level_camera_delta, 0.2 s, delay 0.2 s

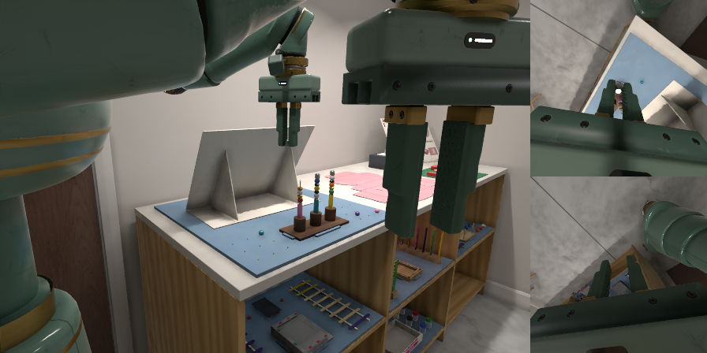R 109 73 200, -1 100 0, -98 -1 -19, 26. L 45 68 611, 0 100 0, -84 0 54, 12. Base. Camera 1142, 0 23 97, 100 0 0

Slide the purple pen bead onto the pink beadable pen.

R499499501500500500500 L499500501500500500497 B507490513
